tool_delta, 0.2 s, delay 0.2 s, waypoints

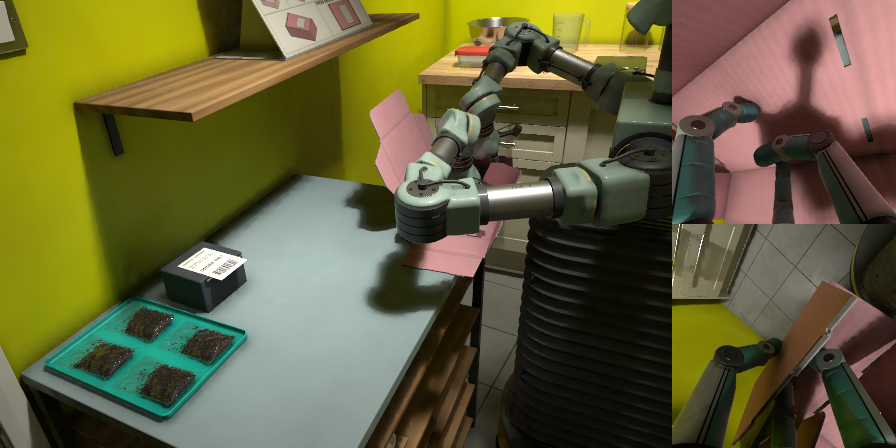R 351 587 1320, 17 91 38, -39 41 -82, 0, tips 0 -10 146, 5 3 146, -5 3 146. L 244 601 1107, 9 97 23, -41 25 -88, 49, tips 0 -22 116, 31 -20 145, -33 -21 147. Base. Camera 1413, -4 48 88, 100 8 0

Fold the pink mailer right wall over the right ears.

R499502447500500500521t500520488i475485479m523486481 L501503509498501500500t500500500i500501501m499502500 B500500500
